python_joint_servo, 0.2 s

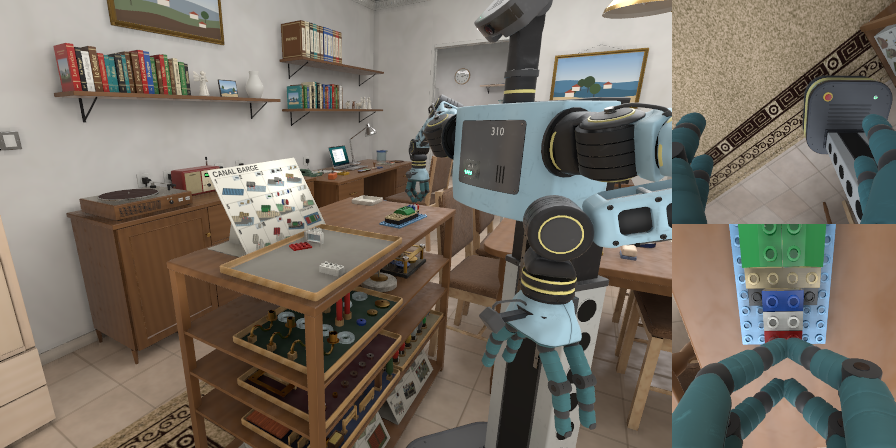R joints 59 130 -127 55 -30 60 139, -141 -742 74, 0 1 -100, 53 -85 0, 0, tips 19 -2 129, 19 7 130, -19 5 131, -19 -5 131. L joints 71 101 -91 137 -102 74 -52, 282 342 70, 0 0 -100, 0 -100 0, 112, tips 19 66 131, 19 -66 131, -19 -66 131, -19 66 131. Torso joints 734. Base. Camera 655 675 421, -28 -92 -27, -96 29 -2
right.servo_j([1.023, 2.261, -2.222, 0.962, -0.532, 1.044, 2.419])
right.gripper.move(0.000)
right.move_thumb(0.019, -0.002, 0.129)
right.move_index(0.019, 0.007, 0.130)
right.move_middle(-0.019, 0.005, 0.131)
right.move_ring(-0.019, -0.005, 0.131)
left.servo_j([1.239, 1.764, -1.590, 2.400, -1.776, 1.296, -0.908])
left.gripper.move(0.112)
left.move_thumb(0.019, 0.066, 0.131)
left.move_index(0.019, -0.066, 0.131)
left.move_middle(-0.019, -0.066, 0.131)
left.move_ring(-0.019, 0.066, 0.131)
torso.move(0.734)
base.move(0.000, 0.000, 0.000)

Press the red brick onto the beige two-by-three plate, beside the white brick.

right.servo_j([0.985, 2.293, -2.174, 1.006, -0.550, 1.044, 2.342])
right.move_thumb(0.018, 0.018, 0.117)
right.move_index(0.019, -0.024, 0.109)
right.move_middle(-0.019, -0.028, 0.107)
right.move_ring(-0.019, 0.028, 0.107)
left.servo_j([1.237, 1.766, -1.592, 2.397, -1.778, 1.291, -0.912])
